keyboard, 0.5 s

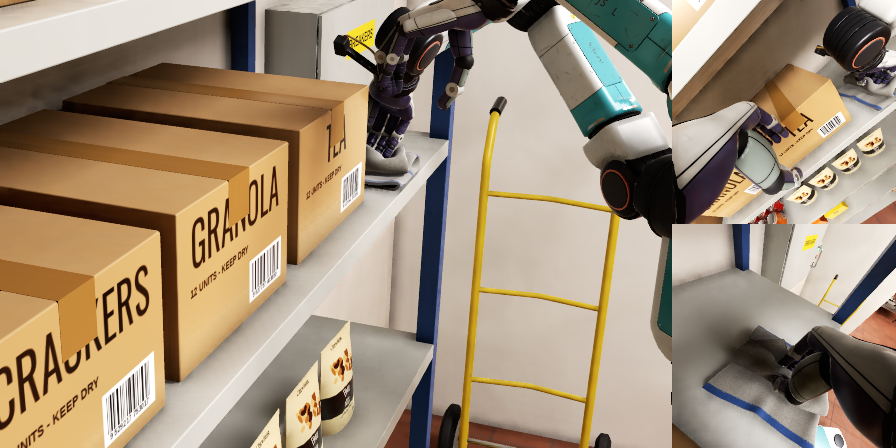R 47 443 1497, -35 93 -5, 19 12 97, 8, tips 15 38 122, 21 61 122, 4 61 122, -13 61 119, -27 62 108. L 109 278 1197, -14 99 6, 91 15 -40, 49, tips 15 -16 122, 21 -79 123, 4 -80 123, -12 -80 119, -28 -81 106. Camera 1804, 1 35 94, 100 -3 0

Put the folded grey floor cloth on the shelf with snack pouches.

R> r6 w1 z11 thumb 0 -7 0 index 0 2 0 middle 0 2 1 ring 0 2 0 little 0 3 0 L> x1
